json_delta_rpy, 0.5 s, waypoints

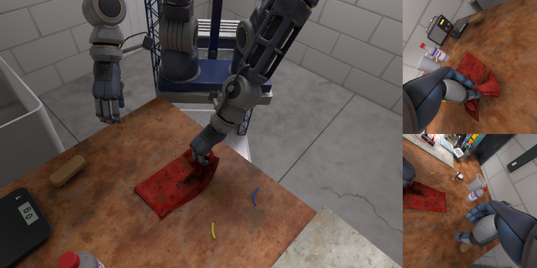R 601 -260 1054, 0 0 -100, 100 -1 0, 37, tips 13 15 105, 17 64 105, 3 64 105, -11 65 102. L 621 -61 903, -2 1 -100, -62 78 2, 0, tips 14 -31 106, 19 -43 106, 6 -41 106, -10 -38 102. Camera 1020 -93 1475, -64 5 -76, 2 100 5

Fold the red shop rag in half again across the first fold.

{"right": {"thumb": {"thumb_x": -0.1, "thumb_y": -0.4, "thumb_z": 0.0}, "index": {"index_x": -0.3, "index_y": 0.8, "index_z": -0.3}, "middle": {"middle_x": 0.1, "middle_y": 0.0, "middle_z": -0.3}, "ring": {"ring_x": 0.0, "ring_y": -0.8, "ring_z": -0.2}}, "left": {"position": {"x": 33.1, "y": -38.8, "z": 29.9}, "rotation": {"roll": 7.0, "pitch": 5.3, "yaw": 0.3}, "thumb": {"thumb_x": 2.7, "thumb_y": -32.8, "thumb_z": -16.5}, "index": {"index_x": -3.1, "index_y": 17.7, "index_z": -9.1}, "middle": {"middle_x": -1.7, "middle_y": 9.9, "middle_z": -5.4}, "ring": {"ring_x": 0.0, "ring_y": 0.7, "ring_z": -0.1}}}
